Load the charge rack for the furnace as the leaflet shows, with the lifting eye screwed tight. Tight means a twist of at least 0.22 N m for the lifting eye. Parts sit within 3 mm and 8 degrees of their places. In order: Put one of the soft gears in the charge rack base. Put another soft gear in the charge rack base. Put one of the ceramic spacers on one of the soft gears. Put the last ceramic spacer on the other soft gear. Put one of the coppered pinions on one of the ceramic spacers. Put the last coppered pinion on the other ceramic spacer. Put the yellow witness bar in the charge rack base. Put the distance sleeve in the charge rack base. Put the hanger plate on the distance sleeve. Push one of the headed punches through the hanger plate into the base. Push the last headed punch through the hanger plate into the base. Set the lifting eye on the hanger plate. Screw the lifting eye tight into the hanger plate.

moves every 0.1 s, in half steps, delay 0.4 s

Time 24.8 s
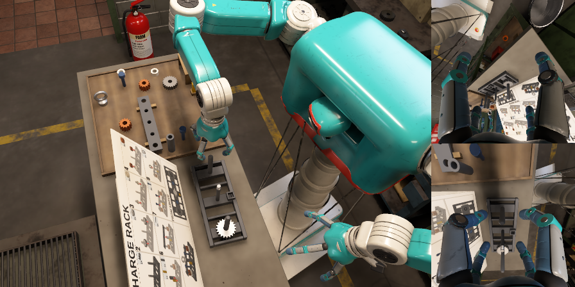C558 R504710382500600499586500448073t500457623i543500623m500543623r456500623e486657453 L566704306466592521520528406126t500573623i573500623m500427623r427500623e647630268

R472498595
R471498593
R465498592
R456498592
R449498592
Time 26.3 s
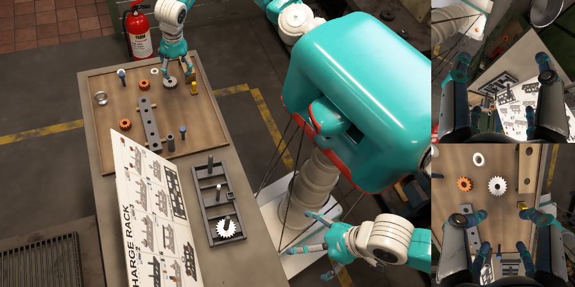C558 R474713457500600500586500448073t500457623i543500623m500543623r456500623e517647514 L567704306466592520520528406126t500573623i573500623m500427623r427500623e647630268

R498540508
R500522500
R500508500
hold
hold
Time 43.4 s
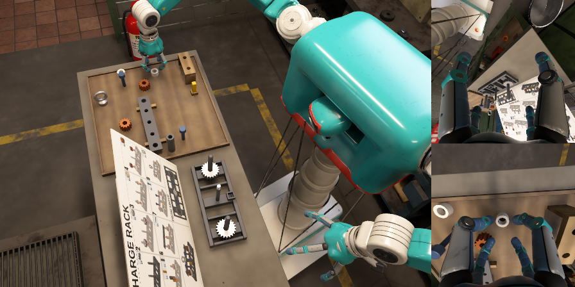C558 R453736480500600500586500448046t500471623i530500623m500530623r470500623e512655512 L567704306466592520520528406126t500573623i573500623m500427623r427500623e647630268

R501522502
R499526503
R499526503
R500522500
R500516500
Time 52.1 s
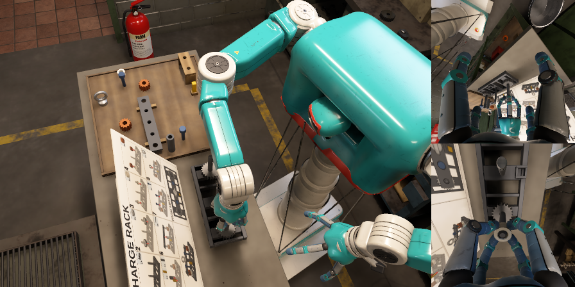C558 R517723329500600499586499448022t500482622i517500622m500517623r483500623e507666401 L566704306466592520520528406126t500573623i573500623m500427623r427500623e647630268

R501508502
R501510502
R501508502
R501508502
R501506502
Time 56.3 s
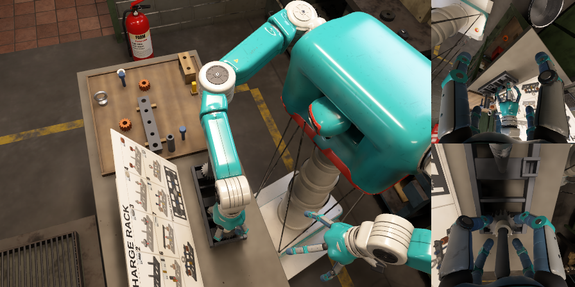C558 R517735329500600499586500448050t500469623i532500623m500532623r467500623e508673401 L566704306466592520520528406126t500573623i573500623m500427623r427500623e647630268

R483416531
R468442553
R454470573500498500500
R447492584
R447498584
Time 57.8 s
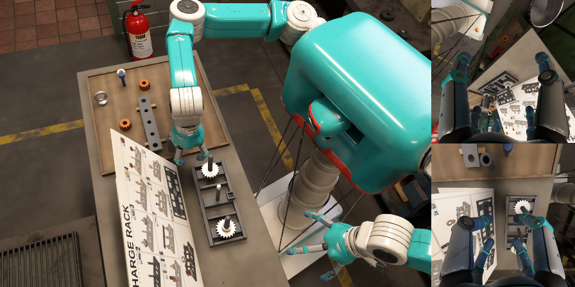C558 R487709375500600500587500450050t500469623i532500623m500532623r468500623e487658448 L566704306466592520520528406126t500573623i573500623m500427623r427500623e647630268

R449502587501498502500
R444500583
R440498581
R440498581500500500500
R445498580
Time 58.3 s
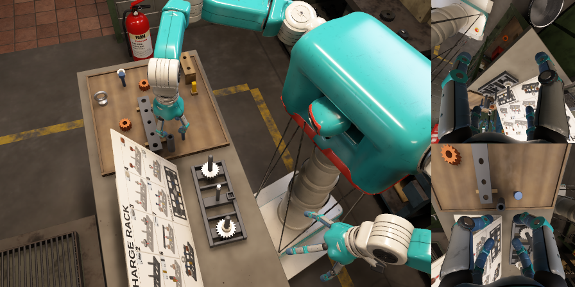C558 R473710398500600500587500451050t500469623i532500623m500532623r468500623e488658469 L566704306466592520520528406126t500573623i573500623m500427623r427500623e647630268

R446498582500498500500
R449496583
R451494579
R451494579
R449496583
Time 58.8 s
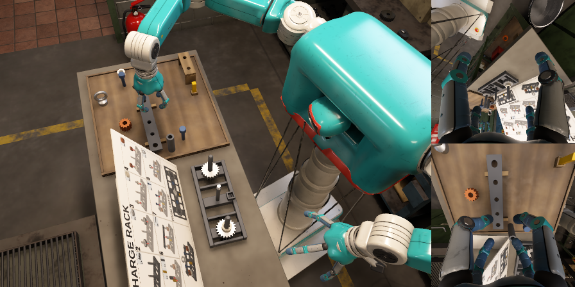C558 R458710420500600500588500452050t500469623i532500623m500532623r468500623e492658483 L566704306466592520520528406126t500573623i573500623m500427623r427500623e647630268

R447500584
R447500584500498500500
R448500586
R447500588e503496505
R445500589
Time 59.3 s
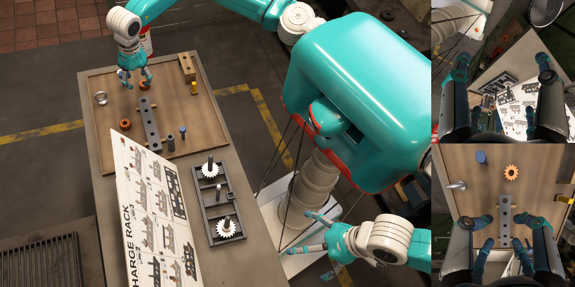C558 R444710442500600500588500453050t500469623i532500623m500532623r468500623e496657492 L567704306466592520520528406126t500573623i573500623m500427623r427500623e647630268

R445500585501498502500
R450520577
R457542569
R474564547
R491578521
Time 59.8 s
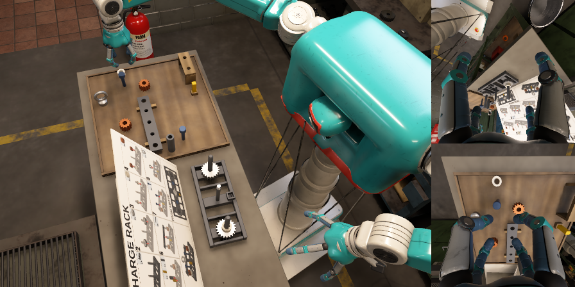C558 R430711463500600500588500453050t500469623i532500623m500532623r468500623e496657493 L567704306466592520520528406126t500573623i573500623m500427623r427500623e647629268

R502576503
R505560497
R506546499
R504536502
R501524502
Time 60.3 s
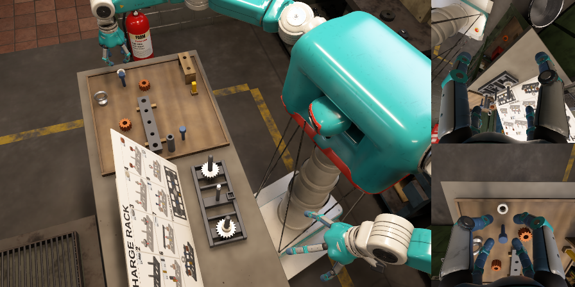C558 R423728475500600500589500454050t500469623i532500623m500532623r468500623e493667488 L567704306466592520520528406126t500573623i573500623m500427623r427500623e647629268

R500516500
R500508500
R500504500
R500500500
R500498500
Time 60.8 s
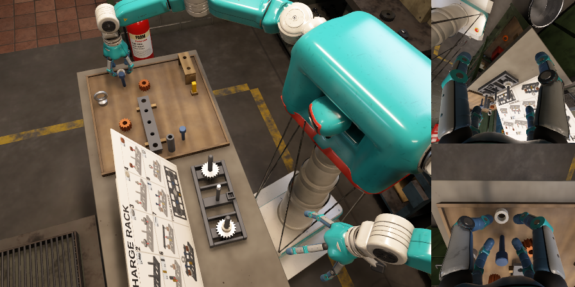C558 R423738475500600500589500454050t500469623i532500623m500532623r468500623e493671488 L566704306466592520520528406126t500573623i573500623m500427623r427500623e647629268

hold
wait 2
R501498502
R501502502
R503506501
R503506501
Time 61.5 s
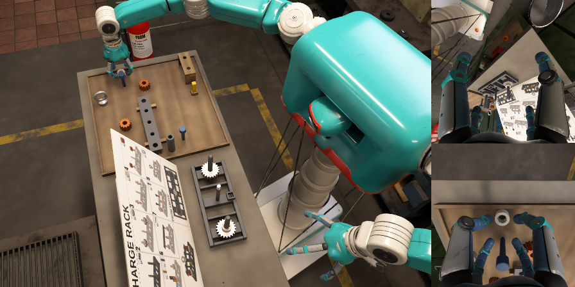C558 R423739475500600501589500454050t500469623i532500623m500532623r468500623e493672487 L566704306466592520520528406126t500573623i573500623m500427623r427500623e647629268

R501506502
R498506501
R499506498
R499508498498500501500
R500510500
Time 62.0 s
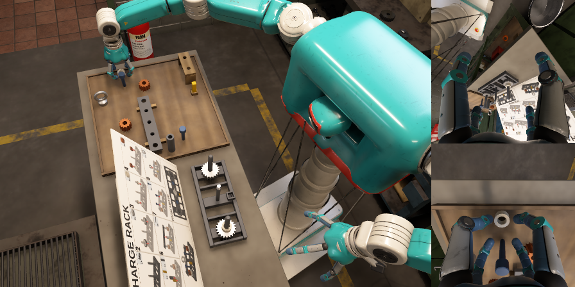C558 R423741475500600500589500454050t500469623i532500623m500532623r468500623e493673487 L567704306466592520520528406126t500573623i573500623m500427623r427500623e647629268

R500510500
R500506500
R500504500
R501500502
hold
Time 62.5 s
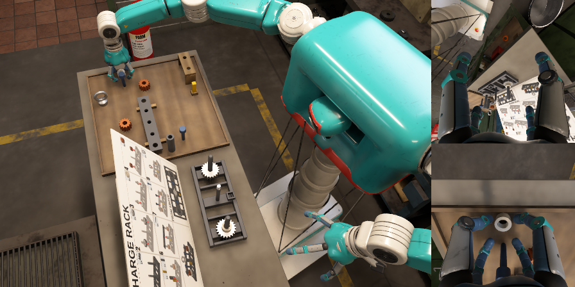C558 R423745475500600500589500454050t500469623i532500623m500532623r468500623e493675486 L567704306466592520520528406126t500573623i573500623m500427623r427500623e647629268

hold
R501496502
hold
Rt500502500i498500500m500498501r503500501
R501498502t500505498i493500498m500495499r505500499
Rt500504500i496500500m500497500r502500500
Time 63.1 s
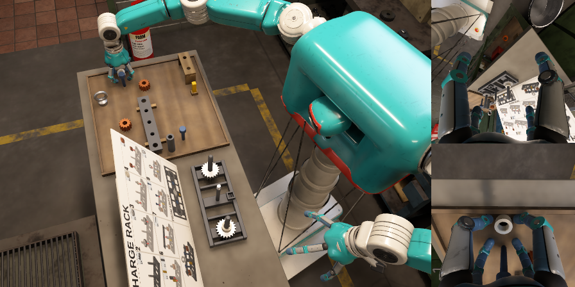C558 R422746475500600500589500454050t500469623i532500623m500532623r468500623e493676485 L566704306466592520520528406126t500573623i573500623m500427623r427500623e647629268

R500498500t500505500i495500500m500495500r505500500
Ri496500501
Rt500505500i495500500m500496500r504500500
Rt500500499i500500499m500495500r505500500
Rt500499500i501500499m500495500r505500500
Rm500495500
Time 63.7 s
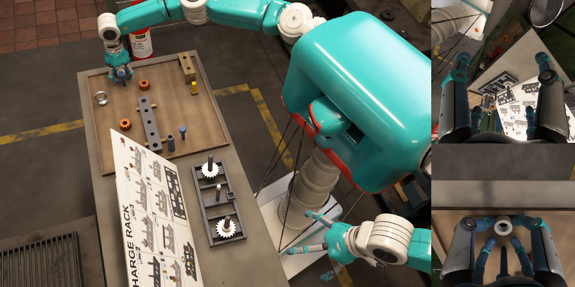C558 R422746475500600500589500454040t500474623i527500623m500527623r472500623e493676485 L566704306466592520520528406126t500573623i573500623m500427623r427500623e647629268

Rm500495500r505500500
Rm500495500r505500500
Rm500495500r505500500
Rm500495500r505500500
Rm500495500r505500500
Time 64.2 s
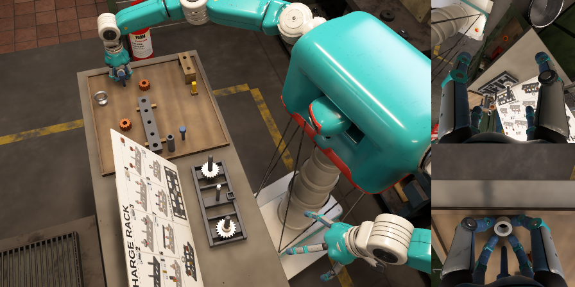C558 R422746475500600500589500454033t500474623i526500623m500520623r479500623e492676485 L566704306466592520520528406126t500573623i573500623m500427623r427500623e647629268

Rm500495500r505500500
Rm500495500r505500500
Rm500494500r505500500
Rm500494500r506500500
Rm500494500r506500500
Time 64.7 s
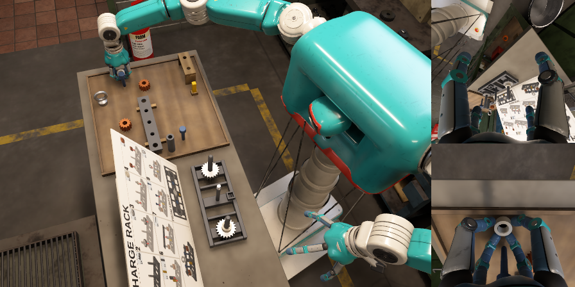C558 R422746475500600500589500454027t500474623i526500623m500514623r485500623e492676485 L566704306466592520520528406126t500573623i573500623m500427623r427500623e647629268

Ri501500500m500499499r506500499
Rt500503499i497500499m500495497r504500497
Rt500508497i490500497m500489493r510500493
Rt500512495i484500494m500483489r515500489
Rt500510496i486500495m500485491r514500492
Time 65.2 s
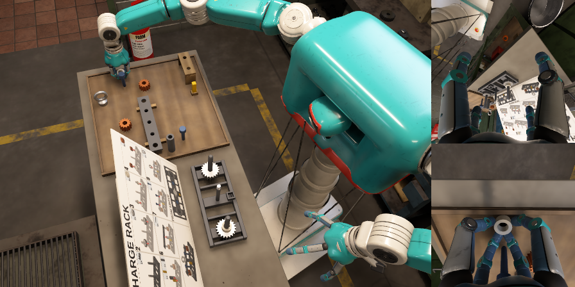C558 R422746475500600500589500454022t500474623i527500623m500508625r491500624e492676485 L566704306466592520520528406126t500573623i573500623m500427623r427500623e647629268

Rt500511496i484500494m500483490r515500491
R501494502t500512496i482500493m500482489r516500490
R503492501t500512495r517500489
R502488499m500482488
R500486500
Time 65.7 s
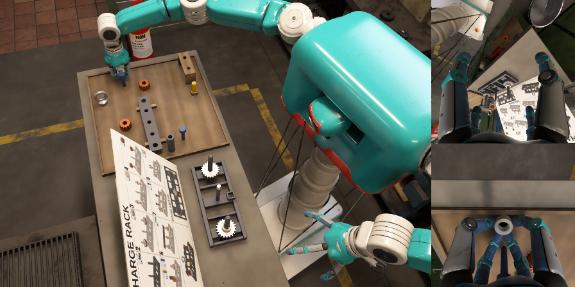C558 R422746475500600500589500454018t500476623i526500622m500507623r494500622e492676485 L566704306466592520520528406126t500573623i573500623m500427623r427500623e647629268

R501482502
R501482502
R503484501
R503486501
R501490502
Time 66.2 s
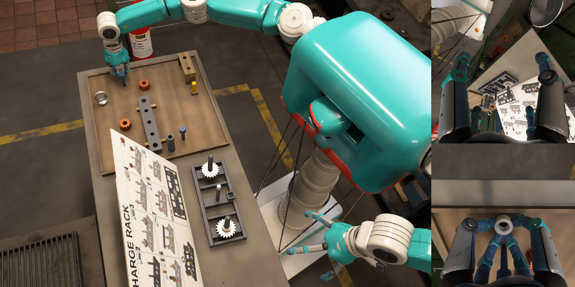C558 R422744475500600500589500454017t500476623i526500622m500506623r494500622e493675486 L566704306466592520520528406126t500573623i573500623m500427623r427500623e647629268

hold
R500494500
hold
R501496502
hold
